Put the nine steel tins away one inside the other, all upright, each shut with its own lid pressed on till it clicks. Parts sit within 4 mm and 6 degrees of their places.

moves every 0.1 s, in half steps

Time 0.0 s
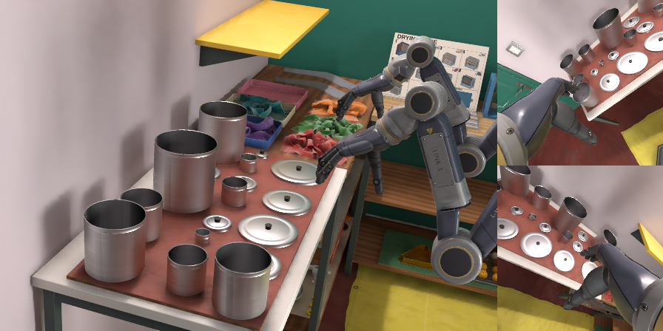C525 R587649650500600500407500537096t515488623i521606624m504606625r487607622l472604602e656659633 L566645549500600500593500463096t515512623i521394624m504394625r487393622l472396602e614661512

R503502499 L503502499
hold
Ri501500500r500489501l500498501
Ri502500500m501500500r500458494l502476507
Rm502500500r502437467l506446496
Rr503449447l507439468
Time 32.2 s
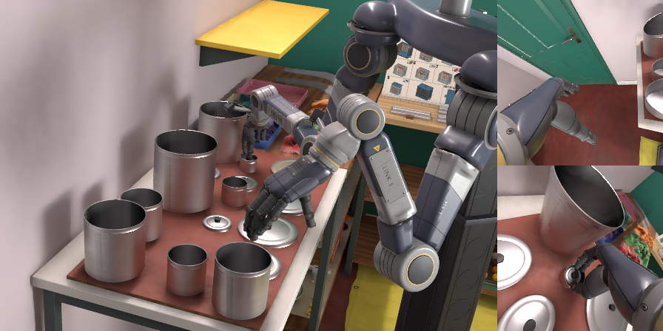C525 R518711727502599490485510598029t515523624i524565625m506568625r490541560l478541555e564669640 L527645499500600500594500533096t515512623i521394624m504394625r487393622l472396602e588661503

R503472492t500502500i500502500m500501500r500500504l500499502e502500505
R504482495t500505500m500498500r500501503l500500502
Rr500500502
Rr500500502
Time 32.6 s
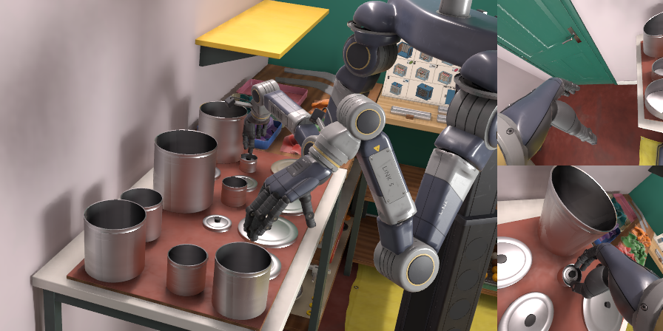C525 R519707726502599490485510598027t515526624i524567625m506568625r490541565l478540558e565669641 L527645499500600500594500533096t515512623i521394624m504394625r487393622l472396602e588661503

Rm500499500l501500501
R501500496r500500501
R507494487502496501500
R513488477502490501500l500499501
R517482466502484501500
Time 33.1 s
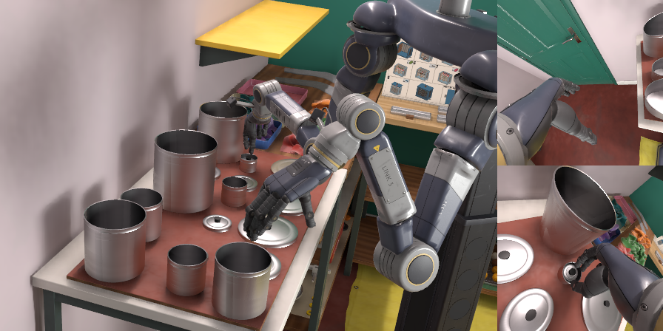C525 R519705724502600491482509598026t515526624i524567625m506567625r490541566l479539559e567670639 L527645499500600500594500533096t515512623i521394624m504394625r487393622l472396602e588661503

R521478454502480501500
R521476442502474501500
R518476432504470501500
R514482426502470501500
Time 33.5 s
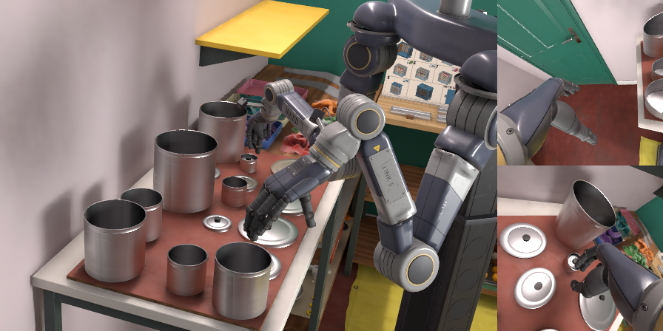C525 R523700712503600494464507593026t515526624i524567625m506567625r490541566l479539560e576672631 L527645499500600500594500533096t515512623i521394624m504394625r487393622l472396602e588661503

R511490423501470503500
R508496418501470503500
R508496414502470501500
R502496411502468501500
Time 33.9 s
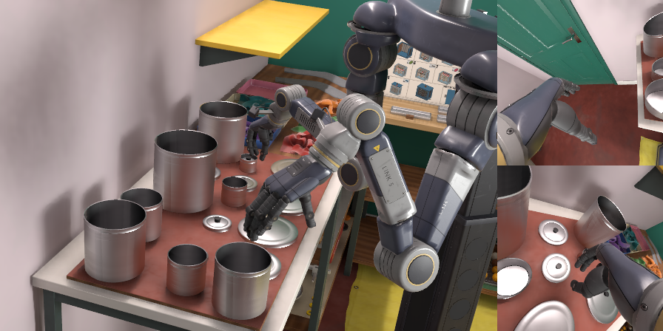C525 R524698694503600496444505582026t515526624i524567625m506567625r490541566l479539560e589671621 L527645499500600500594500533096t515512623i521394624m504394625r487393622l472396602e588661503

R499496408501468503500
R495498407499470502500
R493498408499472502500
R490498409501472503500
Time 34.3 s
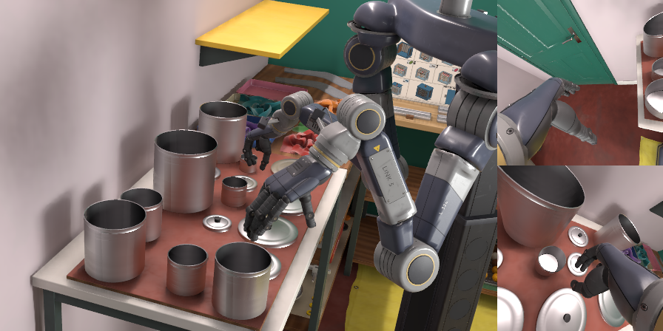C525 R523697674503600498426503567026t515526624i524567625m506567625r490541566l479539560e602668614 L527645499500600500594500533096t515512623i521394624m504394625r487393622l472396602e588661503

R486500410501472503500
R479502412501472503500
R472502411501472503500e518494504
R468504412501472503500
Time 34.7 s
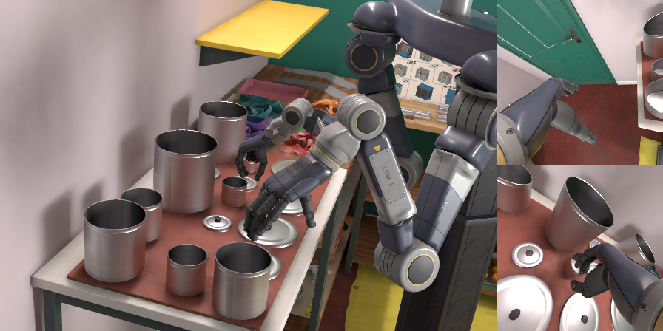C525 R518697655501600500413501550026t515526624i524567625m506567625r490541566l479539560e611665613 L527645499500600500594500533096t515512623i521394624m504394625r487393622l472396602e588661503

R467508414499474502500
R467514416499474502500
R466518418499476502500
R467520416499476502500
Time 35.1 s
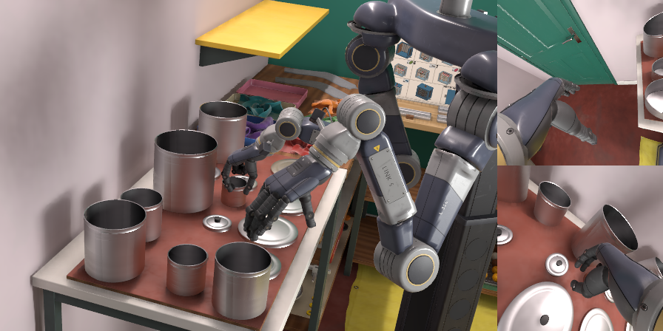C525 R510700636500600501405500532026t515526624i524567625m506567625r490541566l479539560e611665618 L527645499500600500594500533096t515512623i521394624m504394625r487393622l472396602e588661503

R465520415500476500500
R464522417500478500500
R461524418500478500500
R461526418499480502500
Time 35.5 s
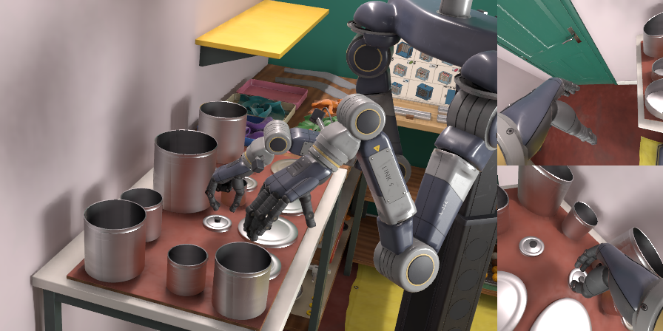C525 R501704618500600501401500515026t515526624i524567625m506567625r490541566l479539560e604669624 L527645499500600500594500533096t515512623i521394624m504394625r487393622l472396602e588661503

R463528419499480502500
R465528419498480499500
R464528423498482499500
R467528433499486502500
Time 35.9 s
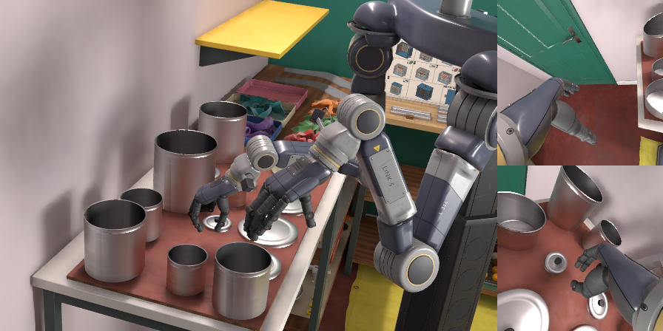C525 R492711601501600501400501501026t515526624i524567625m506567625r490541566l479539560e591671628 L527645499500600500594500533096t515512623i521394624m504394625r487393622l472396602e588661503

R471526445499490502500
R479520458499492502500
R487514472
hold
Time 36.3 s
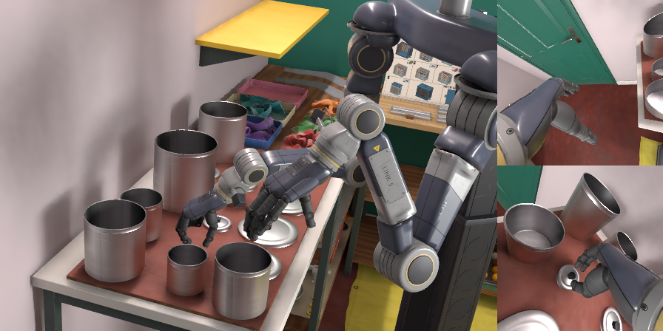C525 R487715591500600501400500495026t515526624i524567625m506567625r490541566l479539560e583672630 L527645499500600500594500533096t515512623i521394624m504394625r487393622l472396602e588661503

R501502496500498500500
hold
hold
R502506501
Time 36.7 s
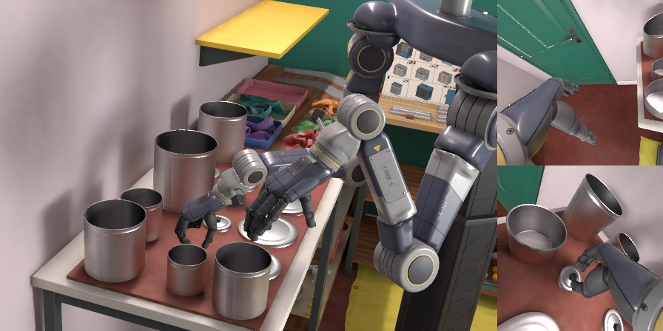C525 R487715591500600501400500494026t515526624i524567625m506567625r490541566l479539560e582672630 L527645499500600500594500533096t515512623i521394624m504394625r487393622l472396602e588661503

R504510501
R504510501
R504510499
R503510499
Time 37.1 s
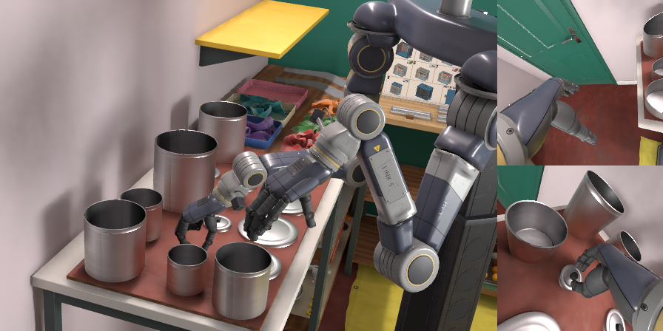C525 R487717591500600501400500494026t515526624i524567625m506567625r490541566l479539560e583672630 L527645499500600500594500533096t515512623i521394624m504394625r487393622l472396602e588661503

R503510499
R503510499
R503508499
R503506499
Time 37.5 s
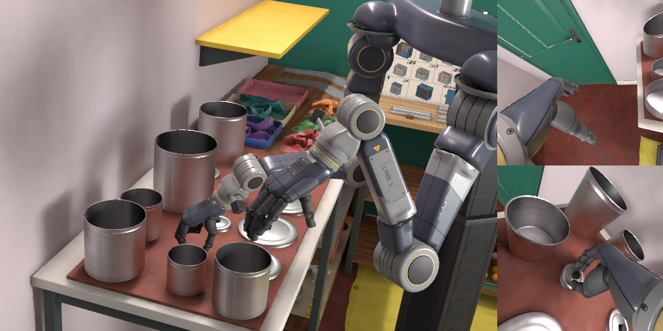C525 R487719591500600501400500494026t515526624i524567625m506567625r490541566l479539560e583672630 L527645499500600500594500533096t515512623i521394624m504394625r487393622l472396602e588661503

R503504499
hold
hold
R503502499
R503504499
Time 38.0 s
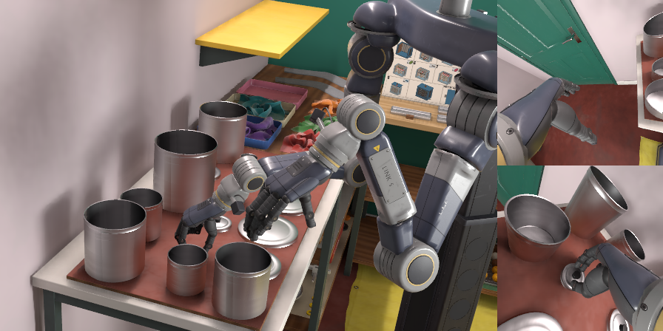C525 R487720591500600501400500494026t515526624i524567625m506567625r490541566l479539560e583672630 L527645499500600500594500533096t515512623i521394624m504394625r487393622l472396602e588661503

hold
hold
Rt500504500i500497500m500496500
Rt500505500i500496500m500495500
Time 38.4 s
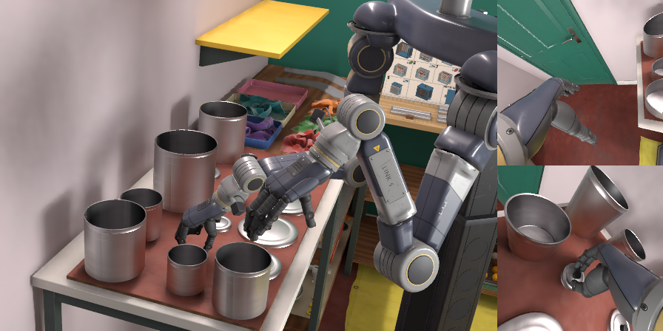C525 R487720591500600501400500494023t515528624i524566625m506565625r490541566l479539560e583672630 L527645499500600500594500533096t515512623i521394624m504394625r487393622l472396602e588661503

Ri500496500m500495500
Rt500504500i500496500m500495500
Rt500504500i500496500m500495500
Rt499504500i500496500m500495500
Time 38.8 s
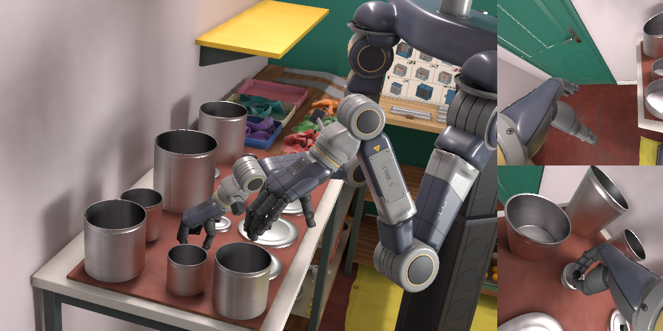C525 R487720591500600501400500494014t516531625i524561625m506560626r490541566l479539560e583672630 L527645499500600500594500533096t515512623i521394624m504394625r487393622l472396602e588661503

Rt499500500i500496500m500500499
Rt500503499i500499500m500498499
Rt501509497i499498499m500496498r500500499l500501499
Rt501514496i499496498m500493498r500500497l501500497
Rt501511497m500495498
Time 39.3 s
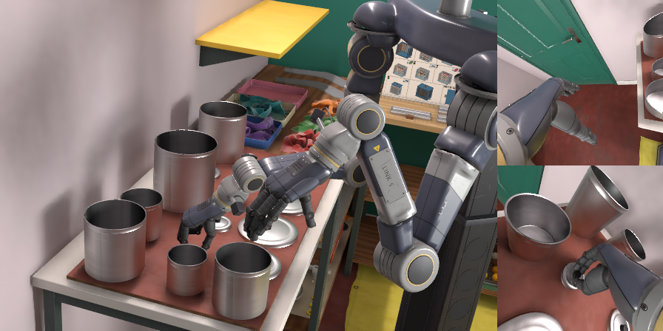C525 R487720591500600501400500494011t516533624i524560625m506559625r490541564l479539558e583672630 L527645499500600500594500533096t515512623i521394624m504394625r487393622l472396602e588661503

Rm500494498r500500497l501501497
R503496499r500500497l501500497
R503490499
R504486501r500500497l500500498
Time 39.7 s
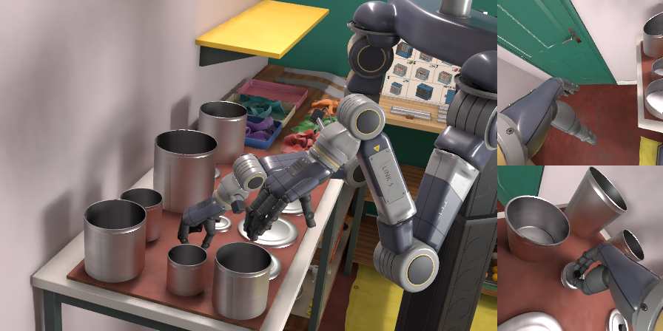C525 R487719591500600501400500494011t516533624i524560625m506559626r490540561l480539555e583672630 L527645499500600500594500533096t515512623i521394624m504394625r487393622l472396602e588661503

R506482502
R506474506498502499500r500501497l500500498
R510468512498504499500
R515468518500506500500r500501498l500501498
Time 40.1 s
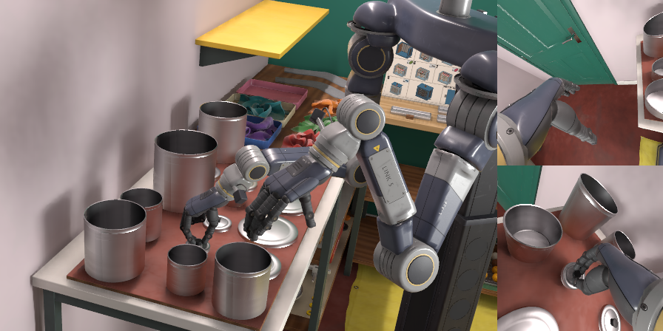C525 R488713593500600500400500496011t516533624i524560625m506559626r491541558l479539553e585672630 L527645499500600500594500533096t515512623i521394624m504394625r487393622l472396602e588661503

R517474523502508501500
R511484517r499501498
R505496504500502500500
Rr499501499l500501499
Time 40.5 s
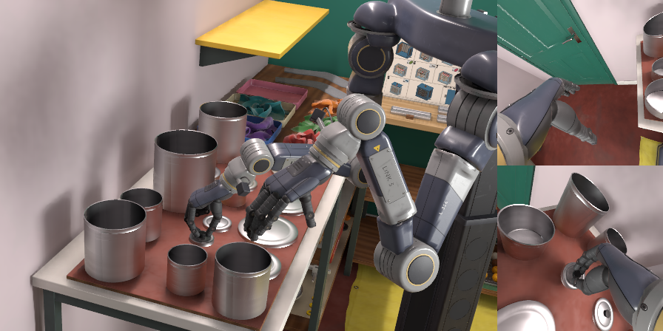C525 R490710596500600500400500499011t516533624i524560625m506559626r490542556l479540551e587672629 L527645499500600500594500533096t515512623i521394624m504394625r487393622l472396602e588661503

hold
R504500499
R509496510500502500500
R515490522500506500500
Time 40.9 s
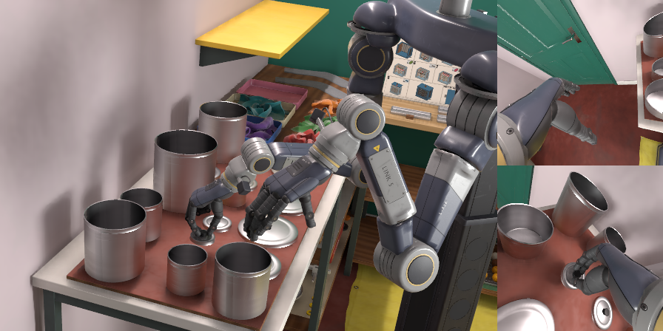C525 R491709597500600500400500500011t516533624i524560625m506559626r490542556l478541551e588672629 L527645499500600500594500533096t515512623i521394624m504394625r487393622l472396602e588661503

R526484535501510498500
R534480546501514498500
R540476559500516500500
R545474569500520500500
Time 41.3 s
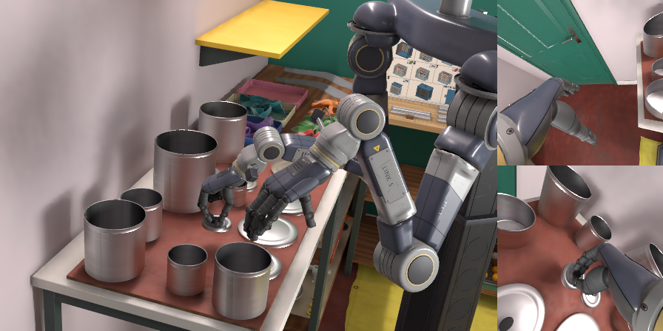C525 R498704609501600500401501511011t516533624i524560625m506559626r490542556l478541551e597670627 L527645499500600500594500533096t515512623i521394624m504394625r487393622l472396602e588661503

R547476576501522498500t500511497r500501500
R547480576503522499500t500512496i499494498m499494497e542486472
R546484578501522498500t500514496m499493497
R546486578501524498500
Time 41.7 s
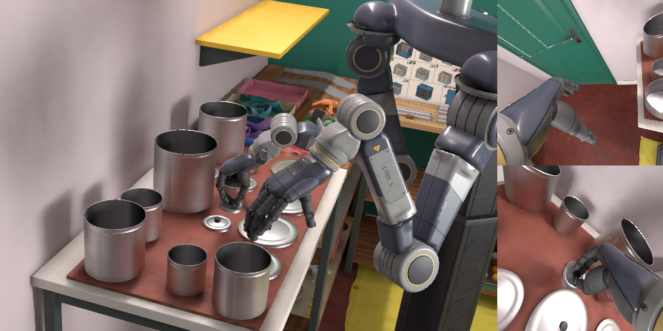C525 R508700627502600500404502528010t516534624i524560625m506559625r490543556l478541551e608667621 L527645499500600500594500533096t515512623i521394624m504394625r487393622l472396602e588661503

R546488580501526498500
R544490579501526498500t501513496
R543492581501526498500
R543494581501528498500
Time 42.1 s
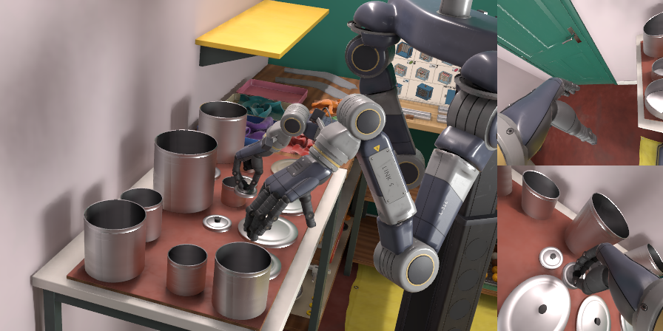C525 R516698642503600499410503544010t516534624i524560625m506559625r490543556l478541551e614664615 L527645499500600500594500533096t515512623i521394624m504394625r487393622l472396602e588661503

R540496583501528498500
R540498584501528498500
R537498586501528498500
R535498585501528498500
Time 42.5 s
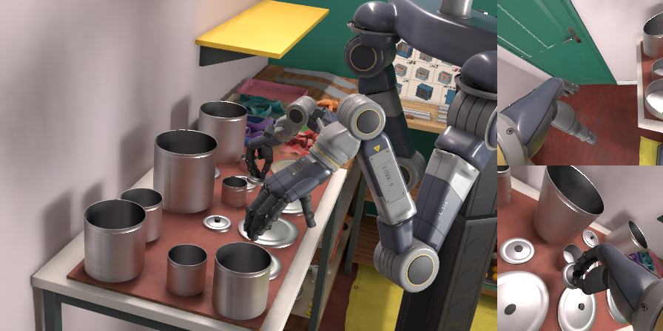C525 R525697663504600498424504565010t516534624i524560625m505558625r490543556l478541551e611664611 L527645499500600500594500533096t515512623i521394624m504394625r487393622l472396602e588661503

R526500586500528500500
R517504589502526501500
R506506589502526501500
R499508591501526498500
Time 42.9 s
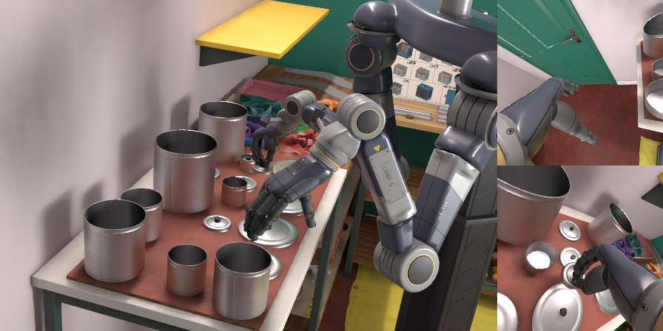C525 R528698683503600497438504579010t516534624i524560625m505558625r490543556l478541551e601668614 L527645499500600500594500533096t515512623i521394624m504394625r487393622l472396602e588661503

R491510590501524498500
R487510591502522501500
R483510589502522501500
R483512588502522501500
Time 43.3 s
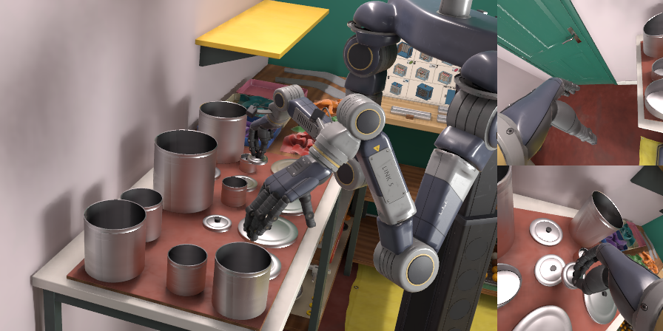C525 R524700703503600497453505588010t516534624i524560625m505558625r490543556l478541551e585672623 L527645499500600500594500533096t515512623i521394624m504394625r487393622l472396602e588661503

R484516586502520501500
R487518584502518501500
R486520574502516501500
R488522562502514501500
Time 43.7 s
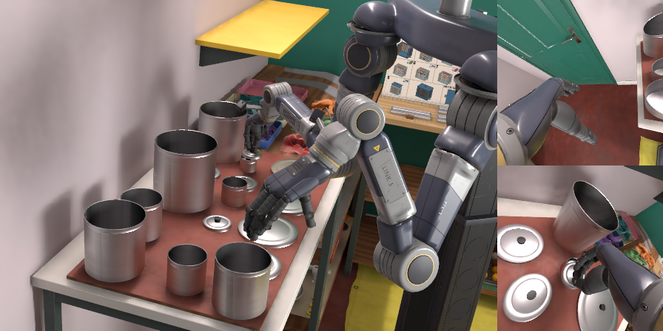C525 R521704721503600496465505593010t516534624i524560625m505558625r490543556l478541551e572671634 L527645499500600500594500533096t515512623i521394624m504394625r487393622l472396602e588661503

R490520545502510501500
R494514530502506501500
R497508514
hold
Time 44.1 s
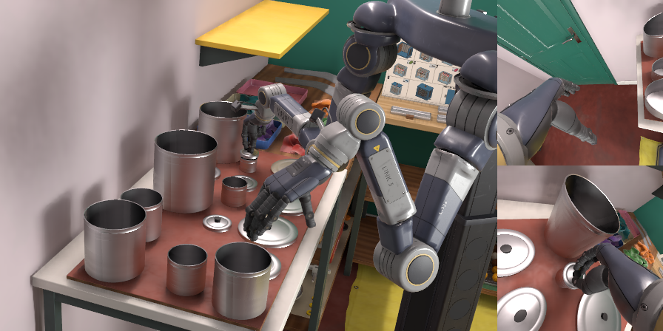C525 R519707726502600496468504595010t516534624i524560625m505558625r490543556l478541551e567670638 L527645499500600500594500533096t515512623i521394624m504394625r487393622l472396602e588661503

hold
hold
hold
R503502499497500501500
R503504499497500503500
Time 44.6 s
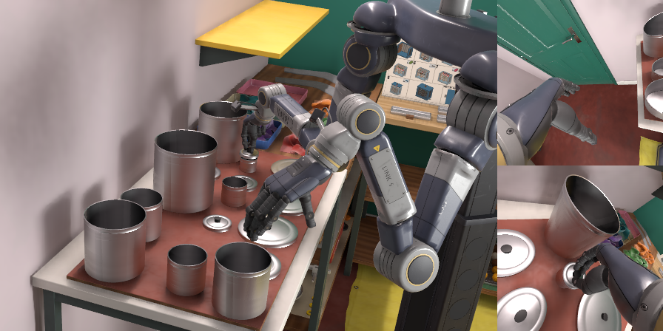C525 R519707726502600497468504595010t516534624i524560625m505558625r490543556l478541551e567670638 L527645499500600500594500533096t515512623i521394624m504394625r487393622l472396602e588661503

R504504499497500503500
R504504499497500503500
R503504499t500513496i498493498
R503506499497500501500
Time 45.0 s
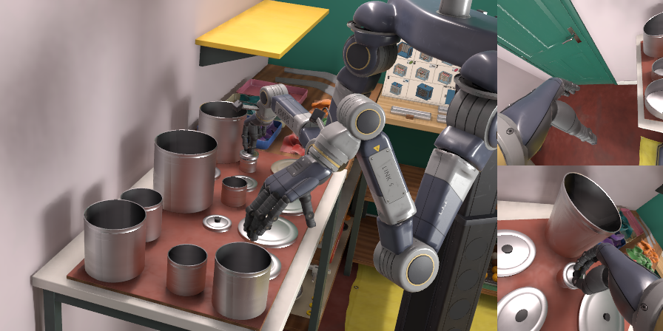C525 R519708726500600494468506595010t516534624i524560625m505558625r490543556l478541551e567670638 L527645499500600500594500533096t515512623i521394624m504394625r487393622l472396602e588661503

R503506499
R503506499
R503506499
R503506497
